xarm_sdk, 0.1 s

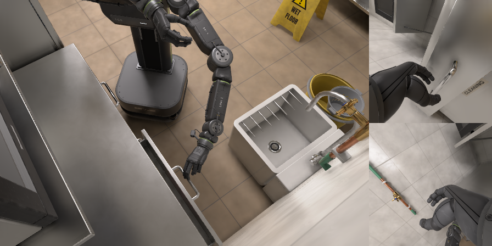R 450 320 499, 0 97 -25, 100 0 0, 40, tips 13 13 104, 20 66 105, 5 66 105, -9 34 55, -18 33 50. L 748 383 60, 74 -4 -67, -60 39 -69, 34, tips 13 -16 105, 20 -62 105, 5 -62 105, -8 -34 55, -18 -32 50. Camera 1042 416 1141, -42 -8 -90, -18 98 0
right.set_servo_cartesian([450.1, 320.5, 499.4, 179.9, -75.3, 90.2])
right.set_gripper_position(421)
right.move_thumb(12.7, 13.3, 104.3)
right.move_index(19.7, 65.9, 105.1)
right.move_middle(5.2, 65.8, 105.2)
right.move_ring(-8.6, 34.1, 55.2)
right.move_little(-18.2, 32.9, 49.7)
left.set_servo_cartesian([747.5, 382.6, 60.3, -133.9, 15.3, -107.6])
left.set_gripper_position(354)
left.move_thumb(12.8, -16.2, 104.5)
left.move_index(19.7, -62.4, 105.3)
left.move_middle(5.2, -62.4, 105.3)
left.move_ring(-8.4, -33.8, 55.1)
left.move_little(-17.8, -32.1, 50.1)

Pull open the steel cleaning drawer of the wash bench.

right.set_servo_cartesian([450.1, 320.4, 499.4, 179.9, -75.3, 90.2])
right.move_thumb(12.8, 13.3, 104.1)
right.move_middle(5.2, 65.4, 105.9)
right.move_ring(-8.6, 34.2, 55.1)
right.move_little(-18.0, 32.9, 49.6)
left.set_servo_cartesian([767.7, 380.4, 42.9, -133.9, 15.4, -107.3])
left.set_gripper_position(360)
left.move_thumb(12.8, -16.1, 105.1)
left.move_index(19.8, -61.7, 105.4)
left.move_middle(5.2, -61.7, 105.4)
left.move_ring(-8.5, -33.9, 54.9)
left.move_little(-17.8, -33.2, 50.1)
